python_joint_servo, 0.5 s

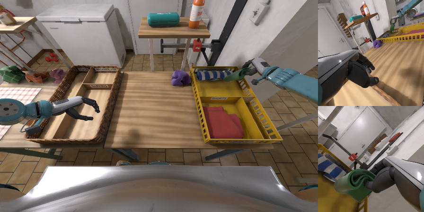R joints 71 63 -86 62 30 2 58, 654 -515 159, 53 0 -85, 85 0 53, 10, tips 15 33 123, 21 57 124, 4 58 124. L joints 67 97 -91 125 123 -20 -33, 353 294 162, -2 -40 -92, -84 50 -20, 25, tips 15 -27 124, 21 -67 126, 4 -67 126. Torso joints 340. Base. Head 0 57. Camera 127 0 582, 54 0 -84, 0 -100 0
right.servo_j([1.231, 1.101, -1.498, 1.082, 0.520, 0.027, 1.020])
right.gripper.move(0.010)
right.move_thumb(0.015, 0.033, 0.123)
right.move_index(0.021, 0.057, 0.124)
right.move_middle(0.004, 0.058, 0.124)
left.servo_j([1.176, 1.686, -1.588, 2.185, 2.151, -0.356, -0.573])
left.gripper.move(0.025)
left.move_thumb(0.015, -0.027, 0.124)
left.move_index(0.021, -0.067, 0.126)
left.move_middle(0.004, -0.067, 0.126)
torso.move(0.340)
base.move(0.000, 0.000, 0.000)
head.move(0.001, 1.000)

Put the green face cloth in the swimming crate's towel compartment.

right.servo_j([1.078, 0.907, -1.306, 0.789, 0.494, 0.164, 0.921])
right.gripper.move(0.000)
right.move_thumb(0.016, 0.043, 0.120)
right.move_index(0.021, 0.052, 0.123)
right.move_middle(0.004, 0.057, 0.123)
left.servo_j([1.176, 1.686, -1.588, 2.184, 2.152, -0.356, -0.575])
left.gripper.move(0.024)
left.move_thumb(0.015, -0.028, 0.124)
left.move_middle(0.004, -0.066, 0.125)
